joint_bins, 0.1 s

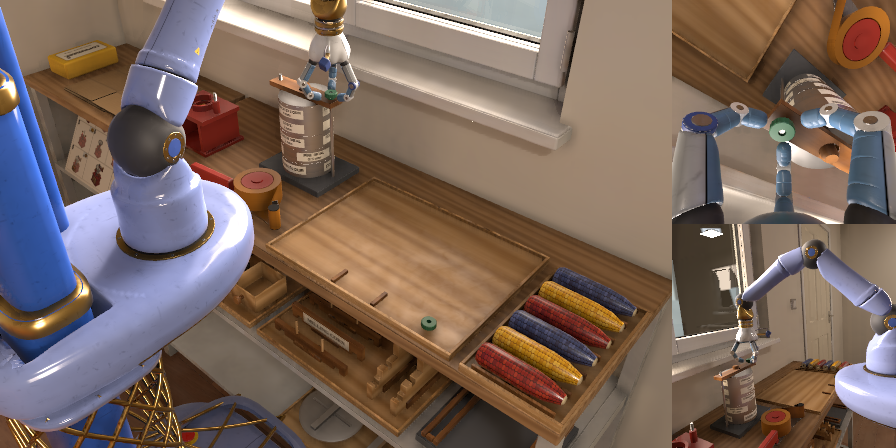R joints -15 38 -4 84 4 57 -88, 581 113 963, 1 2 -100, -12 99 2, 41, tips 0 -29 133, 25 14 132, -24 14 133. Torso joints 555. Base. Camera -382 -800 1591, 59 55 -59, 68 -74 -2

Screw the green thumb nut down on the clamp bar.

131 128 134 129 122 128 87 74 128 128 128 128 128 128 128 128 128 128 128 128 128
